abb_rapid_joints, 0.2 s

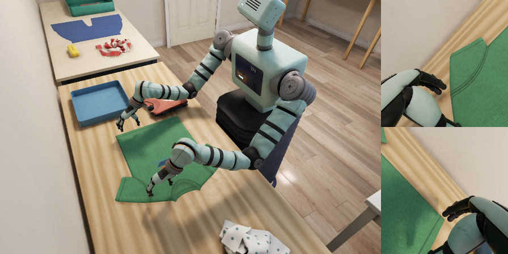R joints 49 5 3 83 30 -101 42, 638 -169 54, 0 0 -100, 100 -1 0, 70, tips 13 -2 105, 18 80 106, 3 81 105. L joints 48 18 -5 83 43 -99 46, 640 208 53, 0 -1 -100, -100 0 0, 70, tips 13 2 105, 18 -81 106, 4 -81 105. Torso joints 215. Base. Camera 784 691 851, -35 -63 -69, -88 48 1
T_ROB_R: MoveAbsJ [48.6,4.9,2.9,83.1,30.5,-101.1,41.7], vmax, fine, tool0;
T_ROB_R: g_MoveTo 70.1;
T_ROB_R: Set_thumb [12.7,-2.1,104.9];
T_ROB_R: Set_index [17.7,80.4,105.6];
T_ROB_R: Set_middle [3.5,80.9,105.2];
T_ROB_L: MoveAbsJ [47.5,17.8,-5.0,83.4,43.0,-98.9,46.4], vmax, fine, tool0;
T_ROB_L: g_MoveTo 69.8;
T_ROB_L: Set_thumb [12.8,1.6,104.9];
T_ROB_L: Set_index [17.7,-80.9,105.6];
T_ROB_L: Set_middle [3.5,-80.8,105.2];
Set_torso [214.9];
Set_base [0.0,0.0,0.0];

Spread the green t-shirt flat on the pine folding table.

T_ROB_R: MoveAbsJ [47.8,7.2,0.0,82.3,31.9,-99.0,43.2], vmax, fine, tool0;
T_ROB_R: g_MoveTo 70.0;
T_ROB_R: Set_thumb [12.8,-2.3,104.8];
T_ROB_R: Set_index [17.7,80.6,105.5];
T_ROB_R: Set_middle [3.5,81.1,105.2];
T_ROB_L: MoveAbsJ [46.9,17.8,-5.5,82.7,42.2,-97.1,45.9], vmax, fine, tool0;
T_ROB_L: g_MoveTo 69.7;
T_ROB_L: Set_thumb [12.9,1.8,104.9];
T_ROB_L: Set_index [17.7,-81.1,105.6];
T_ROB_L: Set_middle [3.5,-81.0,105.2];
